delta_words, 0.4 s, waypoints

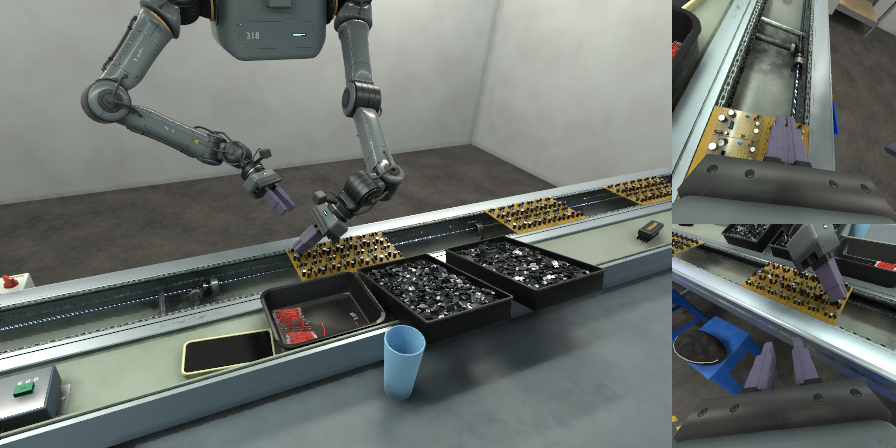R -127 542 1019, 69 55 -47, -48 -13 -87, 26. L -74 560 847, -71 69 -17, -37 -15 92, 2. Base. Camera 595, 1 50 86, 100 -2 0

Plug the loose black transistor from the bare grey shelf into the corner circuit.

R right 0 L right 1 down 2 near 2 open 1
